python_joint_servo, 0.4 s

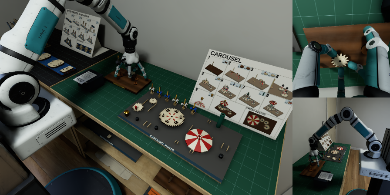R joints -4 41 93 2 45 -32, 641 45 66, 1 3 -100, 83 56 2, 39, tips 0 -31 133, 89 -29 145, 16 20 132, -16 22 133, -89 -29 145. Torso joints 684. Base. Camera -31 -570 644, 61 45 -65, 60 -80 1
arm.servo_j([-0.065, 0.713, 1.628, 0.036, 0.787, -0.555])
arm.gripper.move(0.039)
arm.move_thumb(0.000, -0.031, 0.133)
arm.move_index(0.089, -0.029, 0.145)
arm.move_middle(0.016, 0.020, 0.132)
arm.move_ring(-0.016, 0.022, 0.133)
arm.move_little(-0.089, -0.029, 0.145)
torso.move(0.684)
base.move(0.000, 0.000, 0.000)

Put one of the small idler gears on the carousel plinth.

arm.servo_j([-0.096, 0.816, 1.488, 0.045, 0.825, -0.682])
arm.gripper.move(0.025)
arm.move_thumb(0.000, -0.024, 0.130)
arm.move_middle(0.011, 0.015, 0.129)
arm.move_ring(-0.012, 0.015, 0.128)
